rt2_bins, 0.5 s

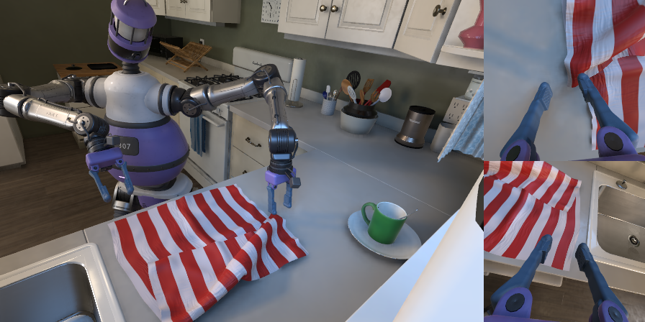R 561 207 1024, 53 58 -62, 73 -68 0, 42. L 430 649 954, 13 12 -98, 68 -73 0, 46. Camera 1100 587 1471, -87 -9 -49, -14 99 7

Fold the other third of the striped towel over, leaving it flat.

0 128 128 128 128 128 128 147 192 142 173 139 116 117 178
